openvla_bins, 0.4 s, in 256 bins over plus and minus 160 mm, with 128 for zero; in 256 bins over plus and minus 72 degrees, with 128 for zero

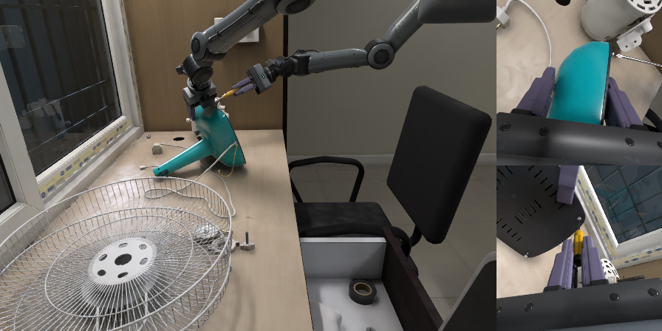R -44 -271 1254, -85 48 -22, -48 -88 -7, 12. L -159 -183 1170, -8 44 89, 83 -46 30, 61. Base. Camera 461, -3 -92 -40

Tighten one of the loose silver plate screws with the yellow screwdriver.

128 127 128 200 88 148 0 128 128 128 128 128 128 65 128 128 128
